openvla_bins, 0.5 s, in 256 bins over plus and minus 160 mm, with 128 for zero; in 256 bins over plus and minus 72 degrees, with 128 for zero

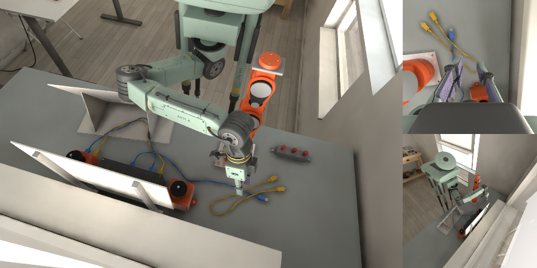R 126 160 688, 18 69 70, -38 70 -60, 30. Base. Camera 860, 3 -51 -86

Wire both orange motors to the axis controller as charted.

201 147 152 136 109 105 64 128 128 128
